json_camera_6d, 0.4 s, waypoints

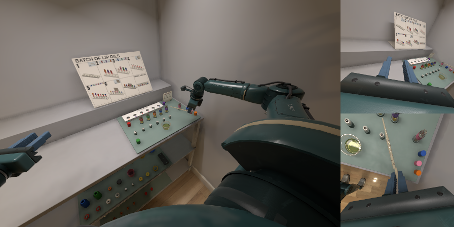R 125 -20 730, -14 59 79, 37 -71 60, 7. L -436 76 376, -12 -49 86, 99 -8 10, 32. Base. Head -37 38. Camera 536, 0 -79 -61
{"right": {"position": [0.125, -0.020, 0.730], "rotation": [-0.917, -0.378, 0.125, 0.374, -0.710, 0.596], "gripper": 0.007}, "left": {"position": [-0.436, 0.076, 0.376], "rotation": [-0.021, -0.867, -0.499, 0.992, -0.080, 0.098], "gripper": 0.032}, "base": [0.000, 0.000, 0.000], "head": [-0.654, 0.659]}

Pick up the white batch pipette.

{"right": {"position": [0.080, -0.044, 0.683], "rotation": [-0.965, 0.055, -0.257, -0.138, -0.937, 0.320], "gripper": 0.007}, "left": {"position": [-0.435, 0.076, 0.376], "rotation": [-0.021, -0.867, -0.498, 0.992, -0.080, 0.098], "gripper": 0.032}, "base": [0.000, 0.000, 0.000], "head": [-0.652, 0.659]}
